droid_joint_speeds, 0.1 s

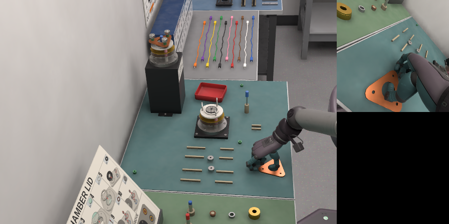R joints -89 83 -56 138 156 57 -93, 360 149 -4, 1 0 -100, 95 30 1, 23, tips 17 21 106, 17 73 107, 6 44 74, -10 41 66, -21 39 59. Torso joints 757. Base. Camera 308 1378 1180, 23 -77 -60, -97 -23 -8

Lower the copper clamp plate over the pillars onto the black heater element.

[0.00, 0.00, 0.00, 0.00, 0.00, 0.00, 0.00, 0.75, -0.013, -0.002, -0.008, -0.010, 0.000, 0.008, 0.000, 0.000, 0.000, 0.000, 0.000, 0.000, 0.000, 0.000, 0.000, 0.000, 0.000, 0.000, 0.00]
